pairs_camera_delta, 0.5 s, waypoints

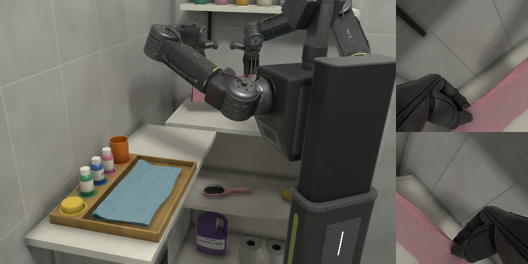R 200 -236 1495, -2 92 39, 11 -39 92, 2, tips 12 28 105, 16 42 105, 3 43 105, -11 38 103, -24 40 91. L 11 -246 1512, -2 92 39, -11 39 -92, 1, tips 12 -30 105, 18 -44 106, 4 -43 105, -11 -38 103, -24 -40 92. Base. Camera 538, 2 -92 -39

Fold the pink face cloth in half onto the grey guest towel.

R: position x=+18 y=+4 z=-16 rotation rx=+0.0 ry=-19.4 rz=-8.2 grip=-2 thumb thumb_x=+2 thumb_y=+18 thumb_z=-6 index index_x=+0 index_y=-9 index_z=-4 middle middle_x=+1 middle_y=-3 middle_z=-2 ring ring_x=+0 ring_y=+0 ring_z=+0 little little_x=+0 little_y=+0 little_z=+0 | L: position x=+23 y=+31 z=-80 rotation rx=+0.1 ry=-19.4 rz=-8.4 grip=-1 thumb thumb_x=+2 thumb_y=-17 thumb_z=-6 index index_x=-1 index_y=+8 index_z=-3 middle middle_x=+0 middle_y=+4 middle_z=-2 ring ring_x=+0 ring_y=-1 ring_z=+0 little little_x=+0 little_y=+0 little_z=+0 | base forward=+0 left=+0 turn_left=+0.0
